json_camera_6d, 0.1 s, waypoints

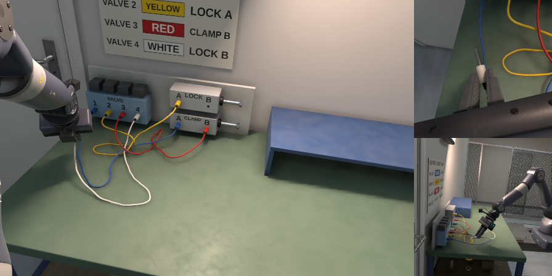R -358 -4 830, -21 35 91, 96 -10 26, 12. Base. Camera 555, 6 -83 -56
{"arm": {"position": [-0.358, -0.004, 0.830], "rotation": [-0.183, -0.931, 0.316, 0.961, -0.101, 0.259], "gripper": 0.012}, "base": [0.000, 0.000, 0.000]}

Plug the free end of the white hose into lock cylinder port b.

{"arm": {"position": [-0.354, -0.009, 0.826], "rotation": [-0.184, -0.933, 0.308, 0.961, -0.105, 0.256], "gripper": 0.000}, "base": [0.000, 0.000, 0.000]}
